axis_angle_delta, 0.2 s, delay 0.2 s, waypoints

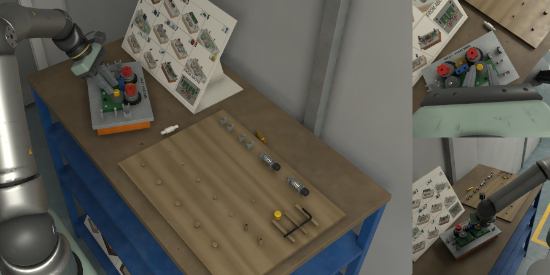R 439 383 111, 37 -38 -85, -74 -67 -2, 25. Base. Camera -39 -680 1040, 43 56 -71, 80 -61 0

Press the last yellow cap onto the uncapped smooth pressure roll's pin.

position: 0.7 -4.0 0.8; rotation: 0.10 0.73 0.68 4.4; gripper: 3.2
base: 0.0 0.1 0.0
